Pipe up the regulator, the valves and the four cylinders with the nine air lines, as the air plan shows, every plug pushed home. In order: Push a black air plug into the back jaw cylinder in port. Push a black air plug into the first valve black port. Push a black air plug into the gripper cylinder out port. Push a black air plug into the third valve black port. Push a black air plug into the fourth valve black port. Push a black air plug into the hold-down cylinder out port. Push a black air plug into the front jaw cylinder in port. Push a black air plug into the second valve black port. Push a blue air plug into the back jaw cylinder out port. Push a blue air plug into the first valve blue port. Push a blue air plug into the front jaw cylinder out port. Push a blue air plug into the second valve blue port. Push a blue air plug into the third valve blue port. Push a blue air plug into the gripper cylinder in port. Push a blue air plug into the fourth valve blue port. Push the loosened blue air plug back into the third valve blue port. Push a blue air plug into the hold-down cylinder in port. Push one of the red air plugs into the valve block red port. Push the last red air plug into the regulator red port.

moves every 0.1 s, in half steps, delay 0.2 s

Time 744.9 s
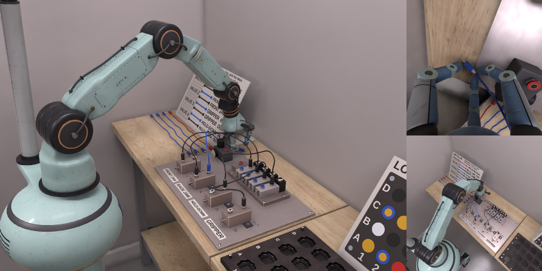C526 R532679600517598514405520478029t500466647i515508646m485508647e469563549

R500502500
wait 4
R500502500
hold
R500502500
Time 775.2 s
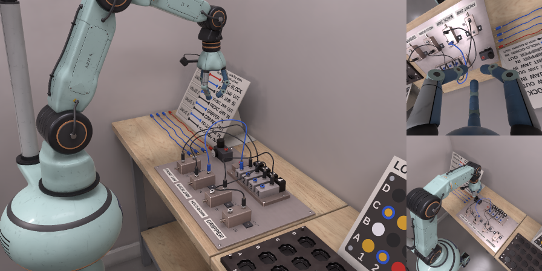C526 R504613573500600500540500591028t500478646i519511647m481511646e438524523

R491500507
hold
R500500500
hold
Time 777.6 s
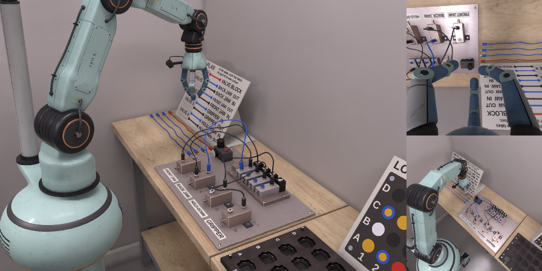C526 R489622593500600495504505600035t500459647i515509647m485509646e437528534

R480546532496476500500
R481552528496478500500
R483552524498480498500
R484552522498480498500
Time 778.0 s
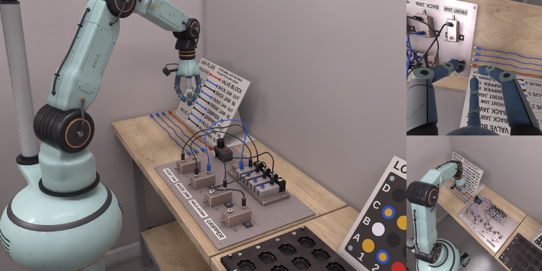C526 R485630600501600492489508599035t500459647i515509647m485509646e438532541

R488556519498482500500
R490560519498482500500
R492560515496482498500
R491560511496482498500
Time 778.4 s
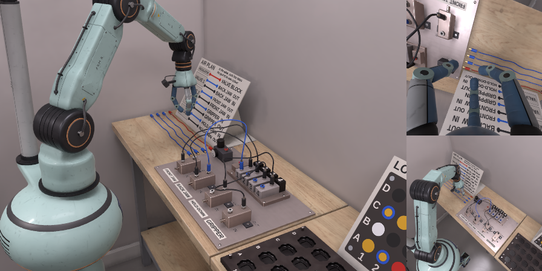C526 R482643604502600490475510596035t500459647i515509647m485509646e439537547

R491562509498482498500
R495564507498482498500
R496562504498486500500
R498560502498490500500
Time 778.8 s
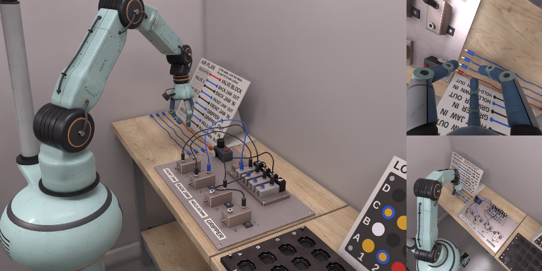C526 R481658606505599488460513591035t500459647i515509647m485509646e441543554

R500560502
R500560502
R500560500
R500560498
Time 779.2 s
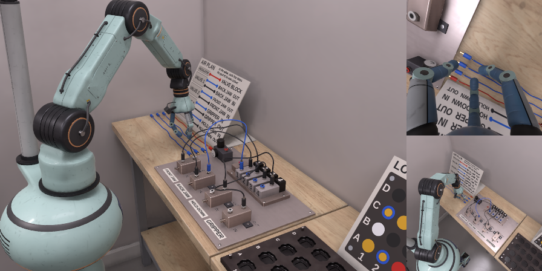C526 R481669607505599487458514590035t500459647i515509647m485509646e444549559

R500548496
R500530498
R500514500
hold
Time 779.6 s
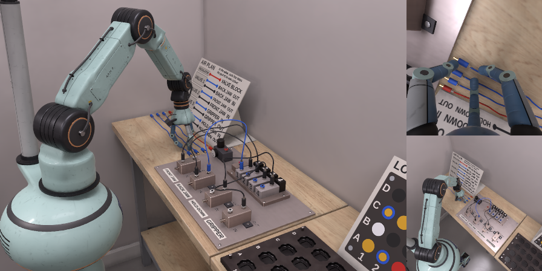C526 R481680606505599487458514590035t500459647i515509647m485509646e446555563

hold
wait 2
R503502494
R507506489502500500500
R509506487
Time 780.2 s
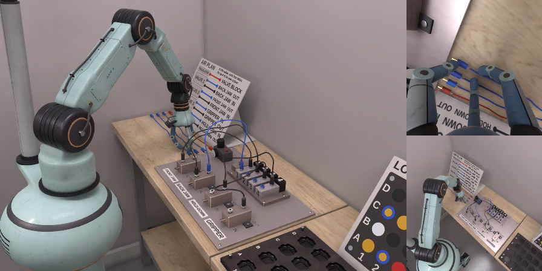C526 R481681605505599488458514590035t500459647i515509647m485509646e447555563

R509504489
R505502493
hold
hold
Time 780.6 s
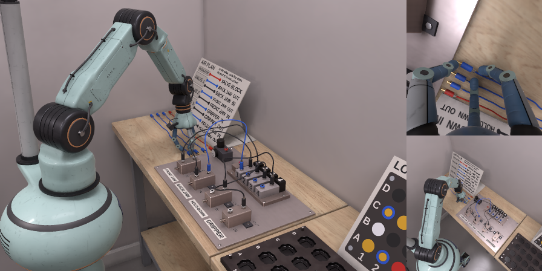C526 R482681604505599488458513590035t500459647i515509647m485509646e448555562

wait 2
R498502502502498500500
R498502502504498502500
hold
R500502500
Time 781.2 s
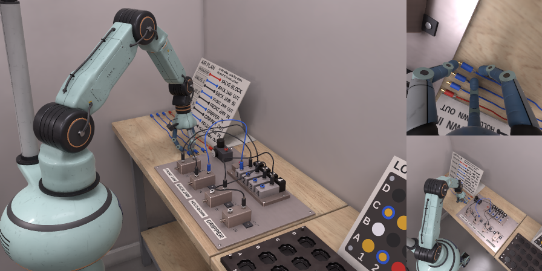C526 R482682604505599490457511590035t500459647i515509647m485509646e448555561

R500504500
R500506500
R500508500
R500508500
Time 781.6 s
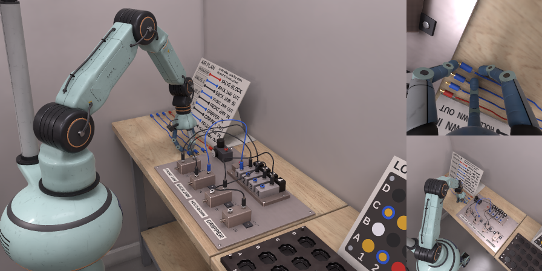C526 R482683604505599490457511590035t500459647i515509647m485509646e448555562

hold
hold
Rt500501500i493496500m506496500
hold
Rt500502500
